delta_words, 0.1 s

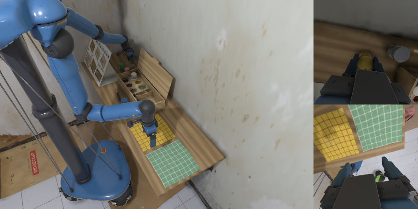R -50 915 672, 0 100 0, 39 0 -92, 94. L -231 1044 1579, 18 98 11, 50 0 -87, 43. Base. Camera 1900, -1 71 71, 100 1 0

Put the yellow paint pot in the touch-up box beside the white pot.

R right 0 tipaway 0 L up 5 close 10 B500500500
